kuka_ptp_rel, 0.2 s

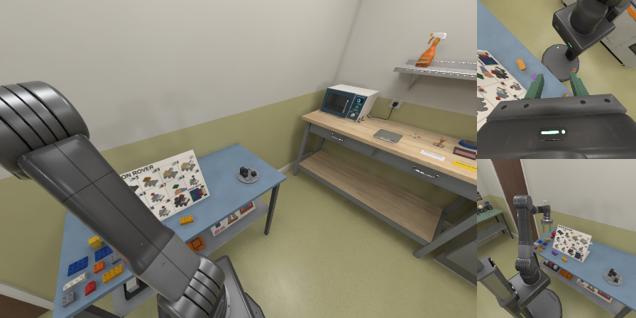R joints -37 36 77 -3 107 -25, 413 173 327, -48 -42 -77, -82 53 22, 52. Torso joints 541. Base. Camera -92 -39 777, 71 -37 -60, -47 -89 0

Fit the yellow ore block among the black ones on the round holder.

PTP_REL {A1 1.76, A2 2.36, A3 -3.38, A4 6.43, A5 -0.04, A6 11.57}
